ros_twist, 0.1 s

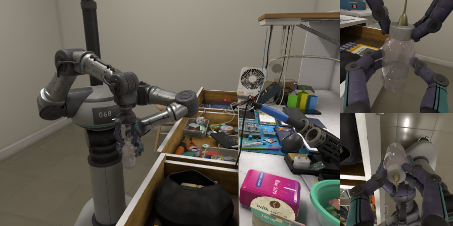R 367 -15 833, 0 0 -100, -57 -82 0, 17, tips 0 -15 95, 8 12 96, -8 13 96. L 364 -10 792, 88 -46 -6, -46 -89 0, 31, tips 0 22 95, 8 -19 96, -8 -20 96. Camera 978 -223 1137, -82 47 -32, 50 87 0

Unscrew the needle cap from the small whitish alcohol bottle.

right_twist: {linear: {x: 0.000, y: 0.000, z: 0.000}, angular: {x: 0.00, y: 0.00, z: 0.00}}
right_gripper: {position: 0.002}
right_thumb: {thumb_x: 0.000, thumb_y: 0.000, thumb_z: 0.000}
right_index: {index_x: 0.000, index_y: 0.000, index_z: 0.000}
right_middle: {middle_x: 0.000, middle_y: 0.000, middle_z: 0.000}
left_twist: {linear: {x: 0.000, y: 0.000, z: 0.000}, angular: {x: 0.00, y: 0.00, z: 0.00}}
left_gripper: {position: 0.016}
left_thumb: {thumb_x: 0.000, thumb_y: 0.000, thumb_z: 0.000}
left_index: {index_x: 0.000, index_y: 0.000, index_z: 0.000}
left_middle: {middle_x: 0.000, middle_y: 0.000, middle_z: 0.000}
